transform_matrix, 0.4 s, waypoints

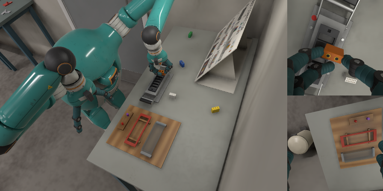R 372 -233 261, 0 0 -100, 0 100 0, 126, tips 0 -75 146, 12 74 147, -12 74 147. L 375 159 95, 3 15 -99, 88 46 10, 17, tips 0 18 145, 12 -24 147, -12 -8 143. Base. Camera 785 -373 793, -45 42 -79, 80 58 -15
right matrix: -1.000 0.001 0.001 0.372 0.001 1.000 0.002 -0.233 -0.001 0.002 -1.000 0.261; gripper: 0.126; thumb: 0.000 -0.075 0.146; index: 0.012 0.074 0.147; middle: -0.012 0.074 0.147
left matrix: -0.471 0.881 0.034 0.375 0.875 0.462 0.146 0.159 0.113 0.099 -0.989 0.095; gripper: 0.017; thumb: 0.000 0.018 0.145; index: 0.012 -0.024 0.147; middle: -0.012 -0.008 0.143
base: 0.000 0.000 0.000

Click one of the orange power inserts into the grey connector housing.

right matrix: -1.000 0.001 -0.001 0.373 0.001 1.000 0.001 -0.233 0.001 0.001 -1.000 0.260
left matrix: -0.435 0.900 0.021 0.358 0.890 0.426 0.162 0.167 0.137 0.089 -0.987 0.084; gripper: 0.001; thumb: 0.000 0.006 0.139; index: 0.012 -0.004 0.140
